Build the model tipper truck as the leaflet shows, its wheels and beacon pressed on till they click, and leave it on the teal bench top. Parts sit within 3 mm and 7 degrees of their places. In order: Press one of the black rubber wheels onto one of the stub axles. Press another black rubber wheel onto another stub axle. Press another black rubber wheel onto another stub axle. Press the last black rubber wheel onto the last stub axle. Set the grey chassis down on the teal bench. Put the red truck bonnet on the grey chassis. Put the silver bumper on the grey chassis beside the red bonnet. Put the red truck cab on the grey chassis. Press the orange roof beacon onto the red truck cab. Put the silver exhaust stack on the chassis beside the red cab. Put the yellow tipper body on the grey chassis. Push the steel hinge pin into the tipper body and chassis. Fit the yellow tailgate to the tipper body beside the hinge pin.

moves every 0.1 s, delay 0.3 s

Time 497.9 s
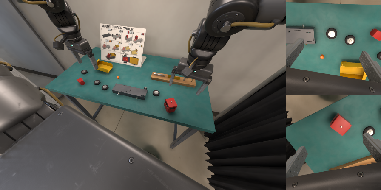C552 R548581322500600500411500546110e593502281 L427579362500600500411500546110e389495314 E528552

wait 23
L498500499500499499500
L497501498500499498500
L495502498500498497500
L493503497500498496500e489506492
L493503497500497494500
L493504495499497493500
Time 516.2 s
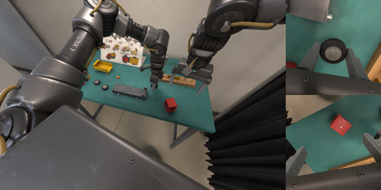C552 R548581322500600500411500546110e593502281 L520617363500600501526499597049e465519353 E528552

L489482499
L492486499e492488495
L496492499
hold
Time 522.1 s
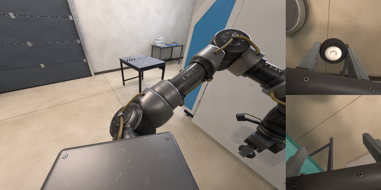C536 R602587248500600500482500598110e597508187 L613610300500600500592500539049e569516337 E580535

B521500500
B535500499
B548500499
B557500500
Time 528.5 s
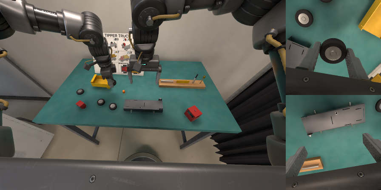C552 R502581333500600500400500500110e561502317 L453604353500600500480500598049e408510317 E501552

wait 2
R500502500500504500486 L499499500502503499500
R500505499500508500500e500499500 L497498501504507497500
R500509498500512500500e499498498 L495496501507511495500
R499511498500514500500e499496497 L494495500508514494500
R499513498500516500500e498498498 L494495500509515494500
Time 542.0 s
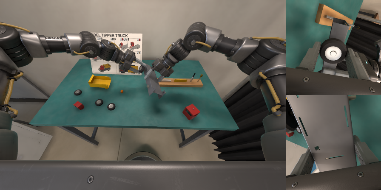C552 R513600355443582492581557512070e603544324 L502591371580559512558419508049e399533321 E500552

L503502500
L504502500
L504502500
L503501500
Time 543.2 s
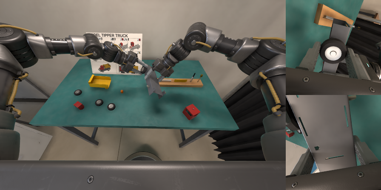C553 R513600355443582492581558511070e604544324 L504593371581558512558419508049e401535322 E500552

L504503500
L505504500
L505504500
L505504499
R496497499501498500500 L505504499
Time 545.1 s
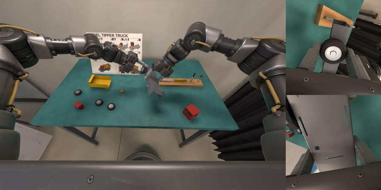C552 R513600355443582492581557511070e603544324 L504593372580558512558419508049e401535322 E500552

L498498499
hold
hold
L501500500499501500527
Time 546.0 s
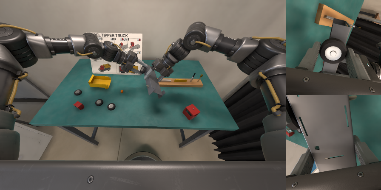C552 R513600355443582492581557511070e603544324 L504592371580559511558419508064e402534322 E500552

hold
hold
L493495499500500500506e495493496
L485489498
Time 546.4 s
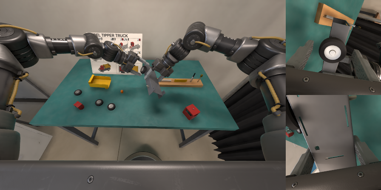C552 R513600355444582492581557511070e603544324 L504593371580559511558419508076e402534322 E500552

L475481496
L469479492500500502500
L462487485499500507500
L460500477498500512500
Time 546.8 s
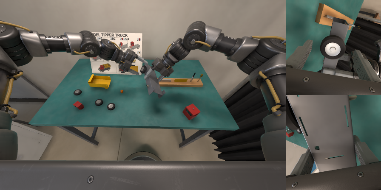C553 R513599355443582492581557511070e603543324 L499588370580559511558419508082e397531319 E500552

L464513473498500517500
L470522472497500520500
L474526472497500521500e507476494
L474526471497500521500
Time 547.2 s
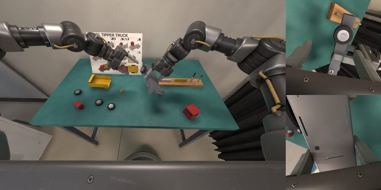C552 R513599355443582492581557511070e603544324 L484587363571570510569428510082e389523312 E500552

L474525470497501520500
L473525469497501520500
L470525468497500521500
L470523470497500521500e512492503
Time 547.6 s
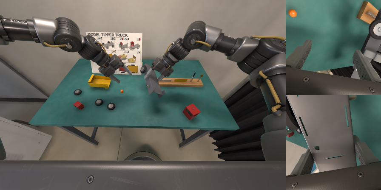C553 R513599355443582492581557511070e603543324 L474597352550586507586450512082e391514310 E500552

L471522471497500520500
L474522472497500519500
L476522475497500517500
L480521479497500514500e513509512
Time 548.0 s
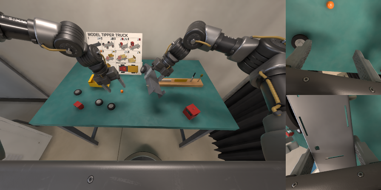C552 R513599355443582492581557512070e603543324 L462606339524597503596476514082e396511311 E500552

L484522484498500511500
L489522489499500508500
L493521493499500505500
L497520495
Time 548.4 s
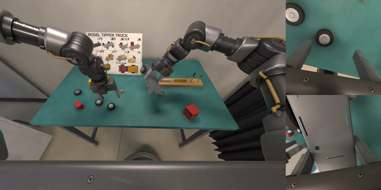C552 R513600355443582492581557511070e603544324 L454616331505600500599495515082e400513315 E500552

L499518497500500501500
L500515499
L500512500
L500512499
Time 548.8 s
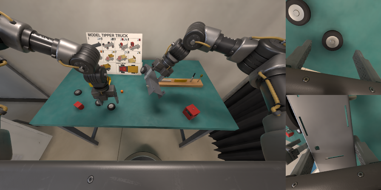C552 R513600355443582492581557511070e603544324 L452624329500600499599500515082e403519318 E500552

L500511499
L500510499e497514503
L500508499
L500507499e495515502
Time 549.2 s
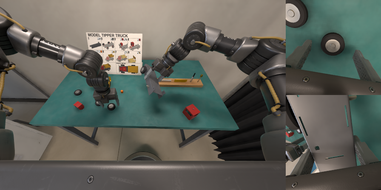C552 R513600355443582492581557511070e603544324 L452629329500600499599500514082e404523320 E500552

L500507500
L500506500
L500504500
hold
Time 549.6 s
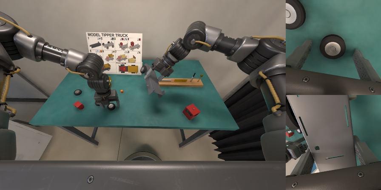C552 R513599355443582492581557511070e603543324 L452631328500600499599500515082e402527321 E500552

hold
hold
L500499500500500500460
L500499500500500500460
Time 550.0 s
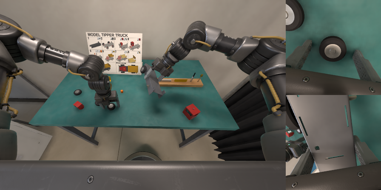C552 R513599355443582492581557511070e603543324 L452633328500600499599500515082e402528321 E500552

L500499500500500500460
L500500499500500500460
L500500499500500500460
L500500499500500500460
L500500500500500500490
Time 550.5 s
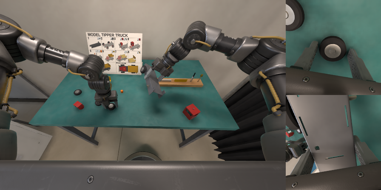C552 R513599355443582492581557511070e603543324 L452632328500600499599500515049e402528321 E500552

L500500500500500500490
L500500500500500500490
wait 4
L500492499
L500483499
L500472500
L501465500500500499500
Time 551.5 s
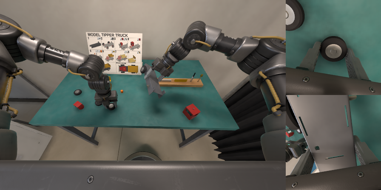C553 R513599355443582492581557511070e603543324 L452632328500600499599500515049e402528321 E500552

L506460501501500495500
L513459502501500490500
L519463503502500486500e478485482
L523469503502500483500
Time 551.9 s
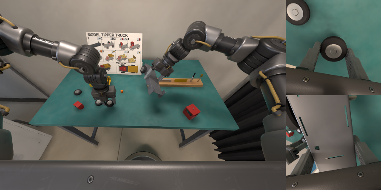C552 R513599355443582492581557511070e603543324 L453619329502600500599498514049e399519316 E500552

L526474504502500481500
L526476504502500481500
L526476504502500481500
L525475503502500481500
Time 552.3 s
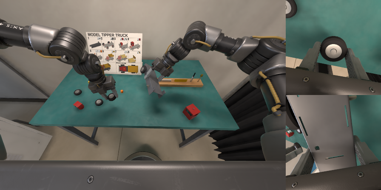C552 R513599355443582492581557511070e603543324 L462606330524597503596476514049e390516310 E500552

L525475503503500481500
L526475503503499481500e482511491
L526476503503499481500
L525475504502500481500
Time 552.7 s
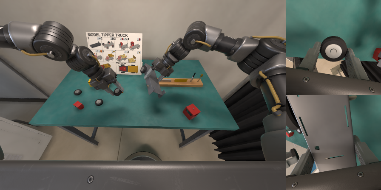C552 R513599355443582492581557511070e603543324 L472596332548588506587452513049e382520306 E500552

L525474504502500481500
L525474504502500481500
L525479503503500482500
L525485503502500485500e500514505
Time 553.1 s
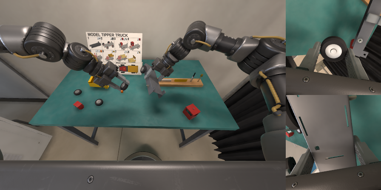C552 R513599355443582492581557511070e603543324 L482586333568573509572431511049e377525304 E500552

L523495503501500491500
L518504502
L510506501
hold
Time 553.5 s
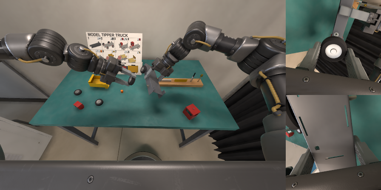C552 R513600355444582492581557512070e603544324 L492580335581558511557418509049e377531306 E500552

L500500500
hold
hold
L503502499
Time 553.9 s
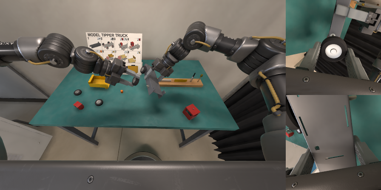C553 R513600355443582492581557511070e603544324 L494582335581557511557418509049e378532308 E500552

L506504499
L508506499500501500500
L510507500
L511509500501501500500
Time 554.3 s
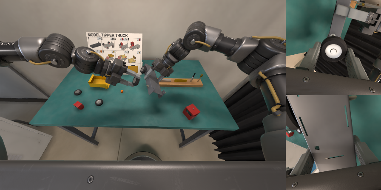C552 R513600355443582492581557511070e603544324 L495582335581558511557418509049e379532308 E500552

L512509501
L512509501
L512508501500500499500
L511508501
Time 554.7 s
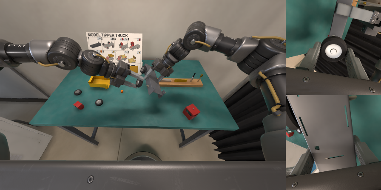C553 R513600355443582492581557511070e603544324 L499586335581557510557418508049e383534312 E500552

L510507501
L508505500
L506503500
hold
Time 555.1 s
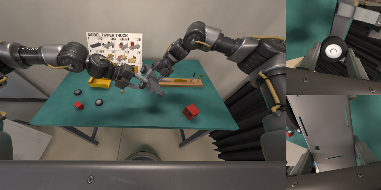C553 R513600355443582492581557511070e603544324 L504589336582557510556418508049e387537315 E500552

L501500500
hold
hold
L500500500500500501500
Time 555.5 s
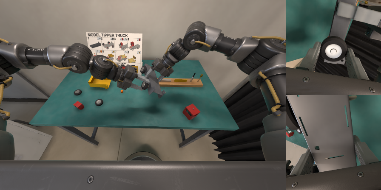C552 R513600355443582492581557511070e603544324 L506590336582557510556418508049e388538316 E500552

L499500500
hold
L500500500
hold
L501501500
L501501500
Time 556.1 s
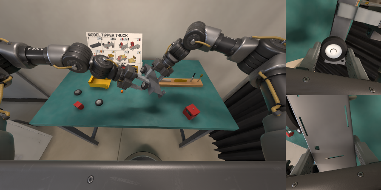C552 R513600355443582492581557511070e603544324 L506590336581558510557418508049e389537316 E500552

hold
L502500500
L502501500
L502501500
L502501500
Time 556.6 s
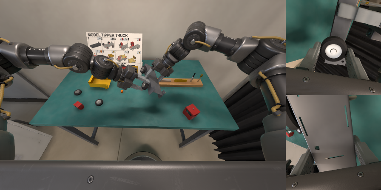C552 R513600355443582492581557511070e603544324 L506591336581558510557418508049e389538316 E500552

L503502500
L504502500
L504502500
L503502500
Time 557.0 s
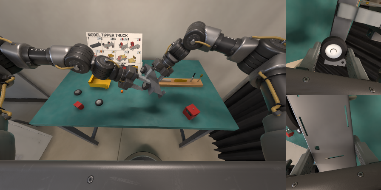C552 R513600355444582492581557512070e603544324 L507591336581557510557418508049e390538317 E500552

L503502499
L503502499
L503502499
L504503500e504498502
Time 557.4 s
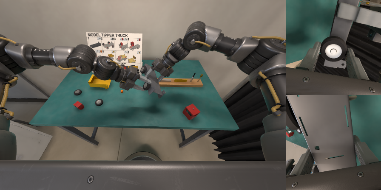C553 R513600355444582492581557512070e603544324 L508592336581558510557418508049e391539318 E500552

L504503500
L504503500
L505503500
L505504500
